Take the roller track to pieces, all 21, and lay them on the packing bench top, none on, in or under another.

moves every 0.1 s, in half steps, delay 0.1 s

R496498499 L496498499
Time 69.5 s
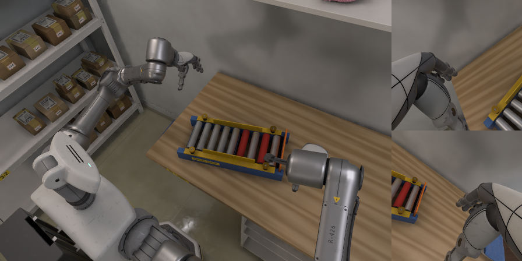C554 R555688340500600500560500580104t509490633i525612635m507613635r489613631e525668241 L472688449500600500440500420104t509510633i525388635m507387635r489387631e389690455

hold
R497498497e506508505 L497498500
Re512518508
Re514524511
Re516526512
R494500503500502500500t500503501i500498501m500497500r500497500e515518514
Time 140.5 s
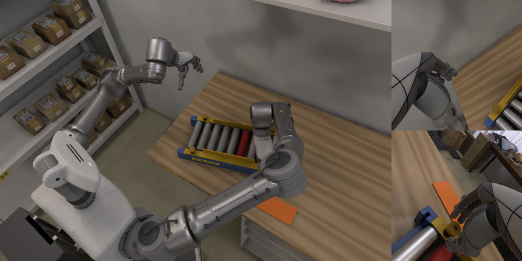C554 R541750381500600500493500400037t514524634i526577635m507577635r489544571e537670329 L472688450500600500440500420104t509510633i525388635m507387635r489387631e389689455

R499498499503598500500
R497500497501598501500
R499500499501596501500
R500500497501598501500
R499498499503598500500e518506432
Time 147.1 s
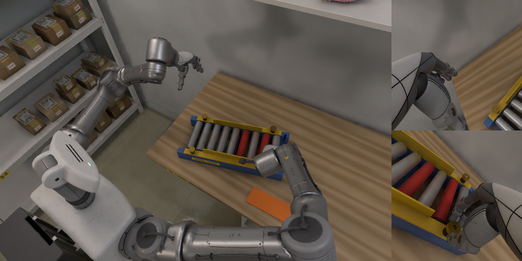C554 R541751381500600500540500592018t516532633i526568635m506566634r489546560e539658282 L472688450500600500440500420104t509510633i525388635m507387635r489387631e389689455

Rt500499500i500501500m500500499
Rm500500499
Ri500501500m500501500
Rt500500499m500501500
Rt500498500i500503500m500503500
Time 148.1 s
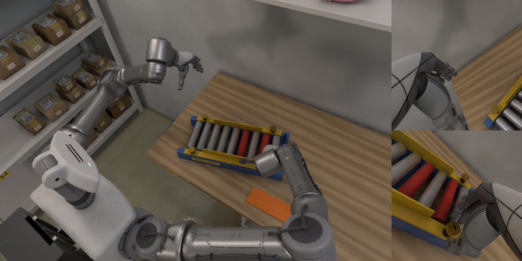C554 R541751381500600500540500591036t514524634i525576635m506576635r489544566e539658282 L472688450500600500440500420104t509510633i525388635m507387635r489387631e389689455

R496498499499542501500
R494498500500566500500t500501500
R497496500500586497500e499488574
R499496501500598497500
R497496503500600497500
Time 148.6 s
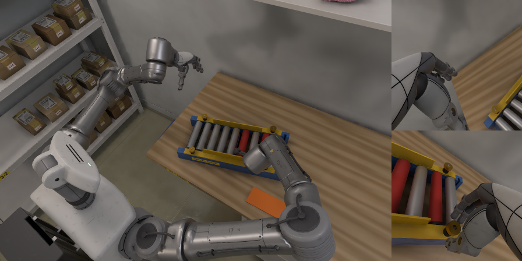C554 R541751381499600500582501558036t514524634i525577635m507577636r489544571e539656294 L472688450500600500440500420104t509510633i525388635m507387635r489387631e389689455

R497498503497598497500e492500608
R497498500496598499500
R497498500497598497500
R496498499499600499500e487518590
R496498499497600500500
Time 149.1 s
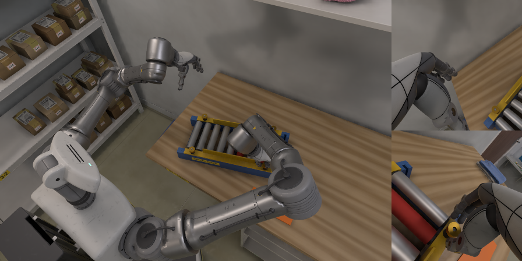C554 R542751381499600501598501481036t514524634i525577635m507577636r489544571e537657313 L472688450500600500440500420104t509510633i525388635m507387635r489387631e389689455

R496498499497598500500
R497500500497598500500
R497500500500598500500
R497500497500598500500
R497500497500598500500e501538523
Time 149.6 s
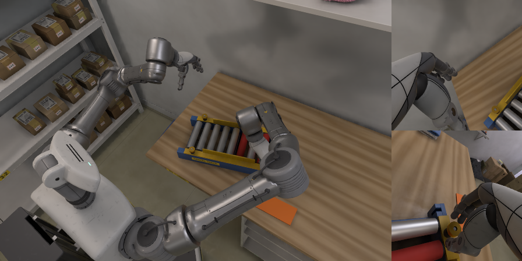C554 R541751381500600501546500411036t514524634i525577635m507577636r489544571e536664327 L472688450500600500440500420104t509510633i525388635m507387635r489387631e389689455

R499498499499598501500
R497498500500598500500
R497500497500598500500
R497500497501598501500
R499498499501598501500
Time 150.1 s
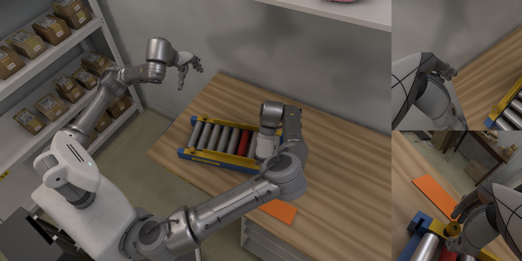C554 R541751381501600499451500413036t514524634i525577635m507577636r489544571e539675326 L472688450500600500440500420104t509510633i525388635m507387635r489387631e389689455

R500498497501598501500e519518454
R499498499503598500500
R499498499503598500500
R497498497501598501500
R499498499501598501500
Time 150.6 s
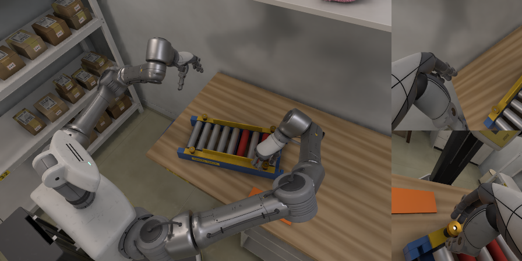C554 R541751381501600499401501484036t514524634i525577635m507577636r489544571e543677309 L472688450500600500440500420104t509510633i525388635m507387635r489387631e389689456

R499498499503598500500
R499496499503596500500e502484414
R497496500504580501500m500501500
R497496500504558501500m500501500
R497498500503530500500
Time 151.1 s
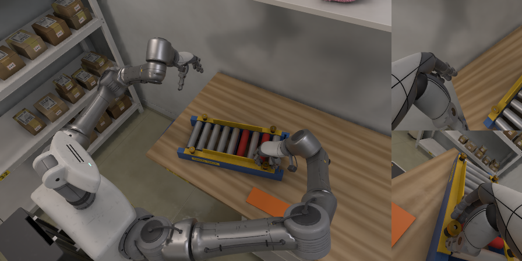C554 R541751381499600499420500560036t514524634i525577635m507577635r489544571e544674290 L472688449500600500440500420104t509510633i525388635m507387635r489387631e389689456

hold
R497498500501502499500
hold
hold
Rt500502500i500498500m500498500
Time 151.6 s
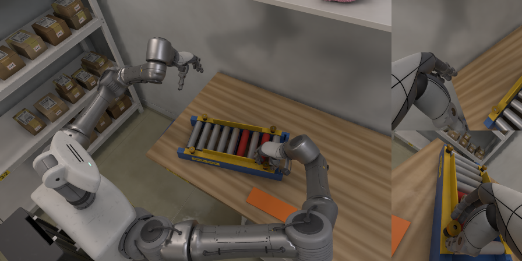C554 R541751381500600499426500567036t514524634i525577635m507577635r489544571e544673288 L472688450500600500440500420104t509510633i525388635m507387635r489387631e389689455

Rt501506500i500495500m500495500
Ri500495500m500495500
Rt501505500i500495500m500495500
Rt501504500i500495500m500495500
Rt501504500i500495500m500495500
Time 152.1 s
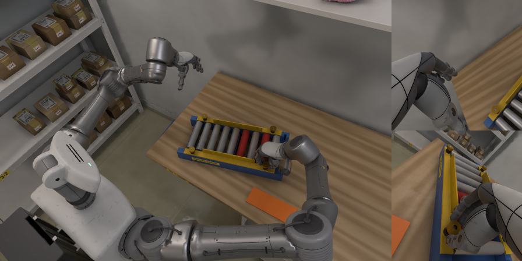C554 R541751381500600500425500567024t515530634i525571636m507571636r489544571e544673288 L472688450500600500440500420104t509510633i525388635m507387635r489387631e389689455

R496496499500496500500t500499500i500499500m500494500
R496498499500482500500t501507498i500496499m500497499
R497498500500464500500t502520494i499491497m499493496r500500498
R499498499500442500500t503525492i498489496m499491495r500500497
R497498500500424500500t503526491i498488496m499489495r500500497
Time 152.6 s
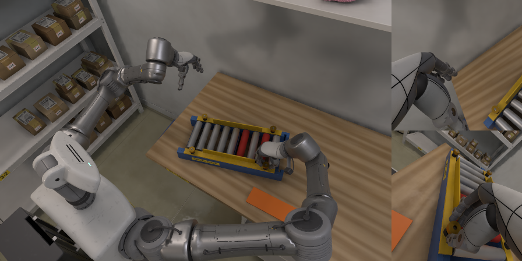C554 R541751381500600500417500556020t515532634i526568636m507568636r489544570e544674291 L472688450500600500440500420104t509510633i525388635m507387635r489387631e389689455

R497498500500416500500t503527490i498487496m500488495r500500497
R497496500499414499500t503530489i498485495m500486494r500500497e491508591
R497496500499414499500t503529489r500500497
R496498499499414499500t503529489r500501497
R497498497499414499500t503529488r500501497
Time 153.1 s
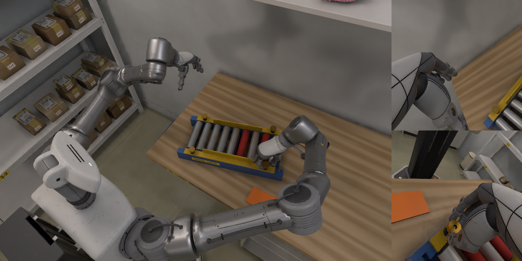C554 R541751381499600501402499478018t516533634i526568635m506568635r489544565e543678314 L472688450500600500440500420104t509510633i525388635m507387635r489387631e389690455

R497498497497414497500t503529488r500501497
R497498497497414497500t503530488
R497496497497414497500t503529489r500501498e479482554
R497496497500414497500t503530489
R498498496500414497500t503530489r500501499
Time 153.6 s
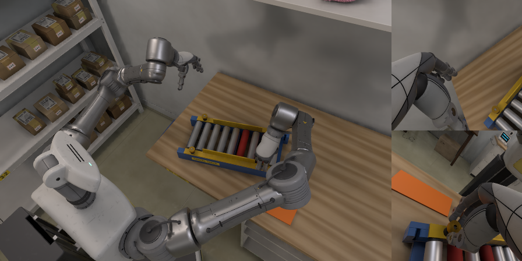C554 R541751381499600501440500420018t516533634i526568635m506567635r489545561e539675325 L472688450500600500440500420104t509510633i525388635m507387635r489387631e389689455

R500498497499416499500t503530488
R500498497499416499500t503530488m500487494
R500498497499416499500t503531488e488470510
R499496499499414499500t503531488
R500496500499414499500t503531488
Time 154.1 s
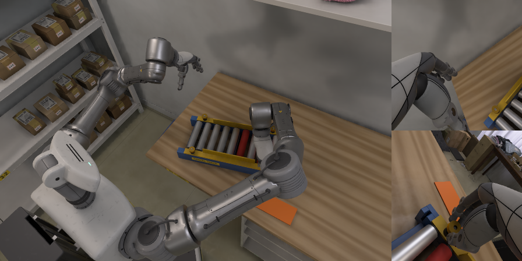C554 R541751381499600500515501401018t516532634i526567635m507567635r489546560e536668329 L472688450500600500440500420104t509510633i525388635m507387635r489387631e389689455

R501498499501416499500t503531488
R500498497501416499500t503531488
R500498497500416500500t503531488
R501498499500416500500t503531488e505474460
R500498500501416499500t503531488
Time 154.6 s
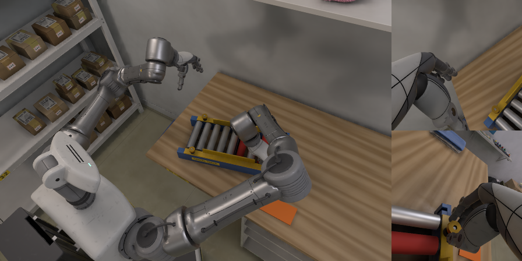C554 R541751381499600500585500447018t516532634i526567635m507567635r489546560e537659320 L472688450500600500440500420104t509510633i525388635m507387635r489387631e389690455

R500498500501416499500t503531488m499488494
R501498499500416500500t503531488
R500498500501416501500t503531488
R500498500501416501500t503531488e509496421
R501496499501416501500t503531488
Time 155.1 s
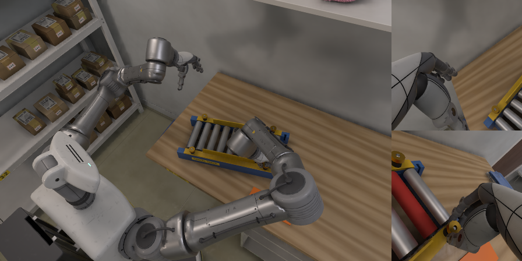C554 R541751381500600499599500515018t516532634i526567635m507567635r489546560e539656306 L472688450500600500440500420104t509510633i525388635m507387635r489387631e389690455

R500496500501416501500t503531488
R500496500503414503500t503531488e501506424
R499496499503418503500t503531488
R499496499504432501500t503531488
R500496500504452501500t503531488
